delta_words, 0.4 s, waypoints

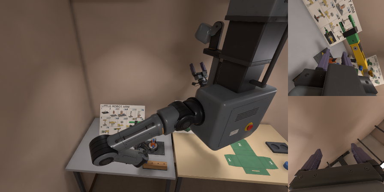R 422 356 1127, -27 -73 63, -92 0 -40, 94. L -26 799 772, -8 45 89, 64 -66 40, 40. Base. Camera 1017, 0 50 87, 100 -1 0

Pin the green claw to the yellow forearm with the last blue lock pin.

R right 0 L right 10 down 21 near 30 tipnear 17 cw 18 tipleft 19 B500500500
